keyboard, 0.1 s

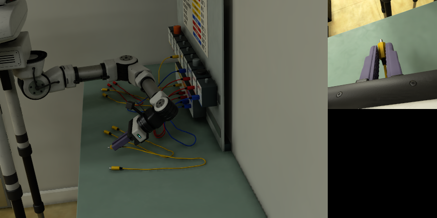R -217 799 1396, -82 57 -2, -2 0 100, 13. Base. Camera 871, -3 43 90, 100 6 0

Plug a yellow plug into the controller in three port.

> d1 r5 x13
